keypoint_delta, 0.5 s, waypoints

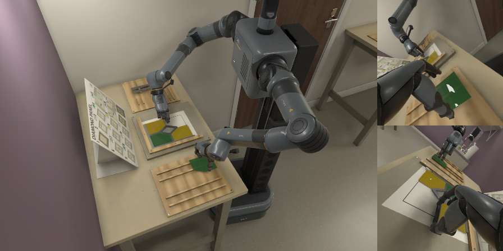R -129 1034 1022, 0 100 -1, 26 -1 -96, 31, tips 17 13 124, 26 76 125, 6 44 66, -13 42 58. L 73 1009 730, -10 99 -1, 38 3 -93, 95, tips 16 9 123, 29 -101 125, 6 -103 125, -13 -40 66. Base. Camera 1061, 0 73 68, 100 0 0

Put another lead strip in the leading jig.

R500501501498499506501499493t500495500i500506500m500500501r500500502 L500500500502500496499500505t500500501i500498499m500500500r500500499 B500500500
